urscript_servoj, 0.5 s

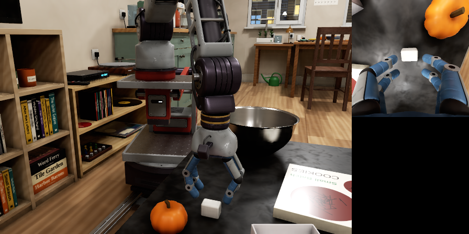R joints -23 58 92 0 30 126, 873 236 499, 0 0 -100, -23 -97 0, 52, tips 19 -34 147, 18 34 147, -18 34 147, -18 -33 146. Torso joints 187. Base. Camera 1446 229 827, -95 -12 -27, -13 99 0
servoj([-0.4007, 1.0162, 1.6069, 0.0082, 0.5200, 2.1990])
rq_move(150)
set_thumb([0.019, -0.034, 0.147])
set_index([0.018, 0.034, 0.147])
set_middle([-0.018, 0.034, 0.147])
set_ring([-0.018, -0.033, 0.146])
set_torso([0.187])
set_base([0.000, 0.000, 0.0000])

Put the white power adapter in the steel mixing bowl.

servoj([-0.4034, 1.0705, 1.5825, -0.0092, 0.4913, 2.2257])
rq_move(149)
set_ring([-0.018, -0.034, 0.147])
set_base([0.000, 0.000, -0.0002])
